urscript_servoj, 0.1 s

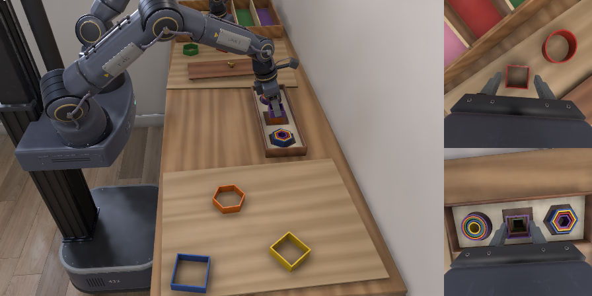R joints -17 59 -6 65 -26 46 28, 661 -74 57, 30 0 -95, 1 -100 1, 47. L joints -2 38 -35 88 -7 34 29, 529 448 58, 20 22 -95, 75 -66 0, 71. Torso joints 530. Base. Camera 435 -1019 750, 4 74 -67, 100 -6 -1
servoj([-0.3034, 1.0225, -0.0986, 1.1375, -0.4545, 0.8108, 0.4827]) # right
rq_move(145) # right
servoj([-0.0319, 0.6681, -0.6137, 1.5366, -0.1236, 0.5976, 0.5062]) # left
rq_move(90) # left
set_torso([0.530])
set_base([0.000, 0.000, 0.0000])

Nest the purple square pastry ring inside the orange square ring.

servoj([-0.3018, 1.0247, -0.0977, 1.1318, -0.4539, 0.8139, 0.4801]) # right
rq_move(158) # right
servoj([-0.0330, 0.6718, -0.6137, 1.5400, -0.1232, 0.5919, 0.5088]) # left
set_base([0.000, 0.000, 0.0001])
